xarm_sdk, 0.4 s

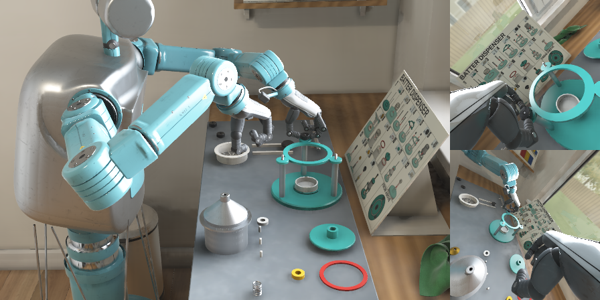R 450 -292 273, 0 0 -100, 77 64 0, 13, tips 17 27 106, 17 67 108, 6 43 74. L 596 63 127, 0 0 -100, -99 12 0, 11, tips 17 -27 107, 18 -64 108, 7 -43 74. Base. Camera 437 -1473 865, -3 89 -45, 100 2 -3
right.set_servo_cartesian([449.9, -291.5, 272.7, 180.0, 0.0, 129.8])
right.set_gripper_position(119)
right.move_thumb(17.1, 26.8, 106.3)
right.move_index(17.2, 67.0, 108.1)
right.move_middle(6.4, 43.5, 74.2)
left.set_servo_cartesian([596.2, 63.1, 127.0, -179.9, -0.1, -96.8])
left.set_gripper_position(101)
left.move_thumb(16.7, -27.5, 107.3)
left.move_index(17.8, -64.4, 108.4)
left.move_middle(6.6, -43.3, 73.9)
base.move(0.0, 0.0, 0.0)

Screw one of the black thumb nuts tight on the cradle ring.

right.set_servo_cartesian([450.0, -291.3, 272.4, 180.0, 0.0, 129.8])
right.move_thumb(17.0, 27.2, 106.3)
right.move_index(17.1, 66.9, 108.0)
right.move_middle(6.3, 43.5, 74.4)
left.set_servo_cartesian([598.4, 61.7, 127.0, -180.6, 0.1, -140.0])
left.set_gripper_position(0)
left.move_thumb(17.7, -30.4, 105.3)
left.move_index(18.8, -60.4, 106.4)
left.move_middle(6.6, -43.3, 69.8)
